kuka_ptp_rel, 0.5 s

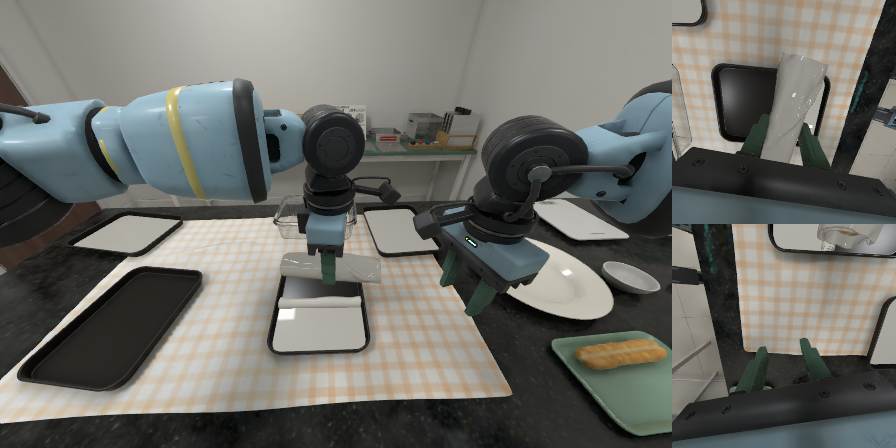R joints 153 44 -110 117 -67 84 -40, 431 -189 122, 0 -1 -100, 95 31 0, 44. L joints 140 13 -97 90 111 -88 -21, 483 10 126, 0 0 -100, -99 10 0, 40. Torso joints 385. Base. Head 0 35. Camera 211 0 404, 82 0 -57, 0 -100 0

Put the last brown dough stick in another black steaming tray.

R: PTP_REL {A1 -0.05, A2 -0.19, A3 0.00, A4 -0.15, A5 0.02, A6 0.00, A7 0.02}
L: PTP_REL {A1 -0.05, A2 0.12, A3 -0.01, A4 0.00, A5 -0.02, A6 0.02, A7 -0.11}
L: GRIP(38.1)
SET_base({forward 0.1, left -17.1, turn_left -0.01})
